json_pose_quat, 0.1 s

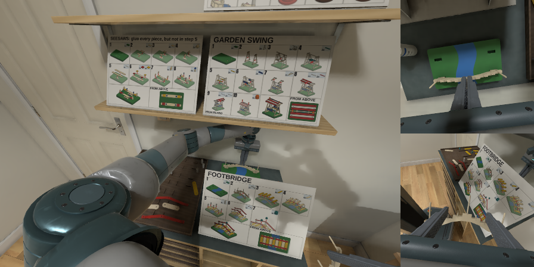R 385 -129 262, -1 71 -71, 100 1 0, 99. L 729 267 94, -2 -1 -100, -49 87 0, 3. Base. Head 42 36. Camera 121 58 746, 60 54 -59, 67 -74 0
{"right": {"position": [0.385, -0.129, 0.262], "rotation": [0.273, -0.652, -0.655, -0.269], "gripper": 0.099}, "left": {"position": [0.729, 0.267, 0.094], "rotation": [0.009, 0.253, -0.968, 0.000], "gripper": 0.003}, "base": [0.000, 0.000, 0.000], "head": [0.732, 0.629]}

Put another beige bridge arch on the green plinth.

{"right": {"position": [0.386, -0.129, 0.262], "rotation": [0.272, -0.652, -0.655, -0.269], "gripper": 0.094}, "left": {"position": [0.729, 0.267, 0.093], "rotation": [0.008, 0.253, -0.968, 0.004], "gripper": 0.000}}
